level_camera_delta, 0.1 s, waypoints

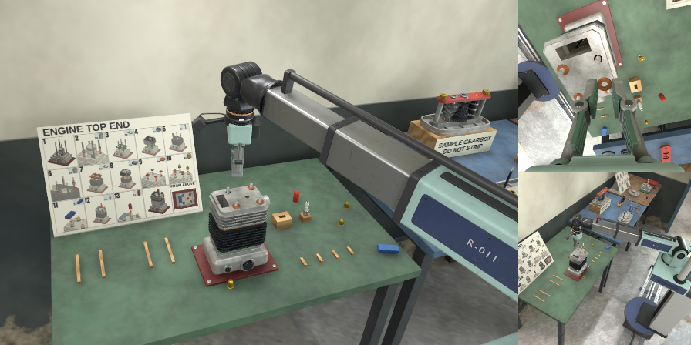R -9 579 923, 1 100 0, -11 0 99, 18. Base. Camera 850, 4 54 84, 100 -8 0

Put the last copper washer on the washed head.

R486532489500501501494 B500500500
